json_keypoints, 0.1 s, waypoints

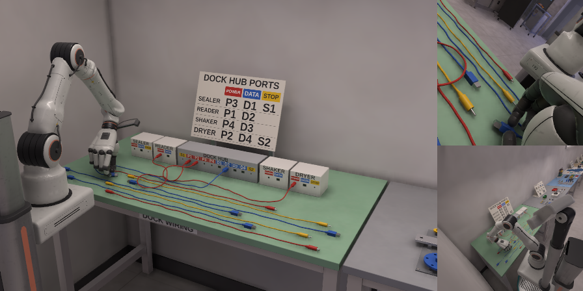R 435 -1 8, -11 -4 -99, -95 -28 12, 0, tips 25 54 154, 24 88 161, 9 62 106, -14 57 94, -31 55 85. Base. Camera -1118 -1146 831, 87 36 -35, 38 -92 -1
{"arm": {"points": [448.1, 3.7, 127.0, 444.1, 2.2, 6.7, 425.0, -3.4, 9.0], "thumb": [24.6, 53.7, 154.2], "index": [24.2, 87.7, 161.4], "middle": [9.2, 62.2, 105.6], "ring": [-13.9, 57.2, 93.9], "little": [-30.5, 55.5, 85.0]}, "base": [0.0, 0.0, 0.000]}

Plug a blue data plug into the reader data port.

{"arm": {"points": [459.3, 7.6, 124.2, 444.7, 2.9, 4.8, 425.8, -2.7, 9.0], "thumb": [24.8, 52.7, 154.4], "index": [25.2, 81.6, 158.8], "middle": [9.1, 62.2, 105.7], "ring": [-13.8, 57.1, 92.8], "little": [-30.2, 55.6, 85.0]}, "base": [0.1, 0.2, 0.000]}
